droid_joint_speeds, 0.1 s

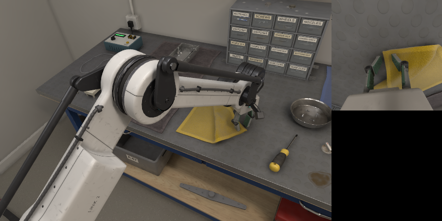R joints 13 57 126 0 90 -68, 821 -179 913, 0 0 -100, -82 58 0, 31. Torso joints 385. Camera 136 -323 1671, 58 43 -69, 50 -86 -11

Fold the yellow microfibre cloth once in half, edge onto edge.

[0.00, -0.03, 0.05, 0.00, 0.00, 0.05, 0.92, 0.000]
